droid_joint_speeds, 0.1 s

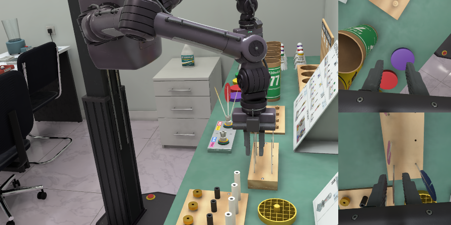R joints 103 36 -125 74 -66 16 31, 574 -291 102, 0 -2 -100, 99 13 0, 24. L joints 127 63 -126 116 -81 13 84, 425 307 206, 0 0 -100, -81 -59 0, 36. Torso joints 727. Camera 771 -1191 618, -41 83 -38, 91 40 -11

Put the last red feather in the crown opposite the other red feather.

[-0.01, -0.02, 0.00, -0.01, 0.00, 0.00, 0.01, 0.78, 0.00, 0.00, 0.00, 0.00, 0.00, 0.00, 0.00, 0.67, 0.000]
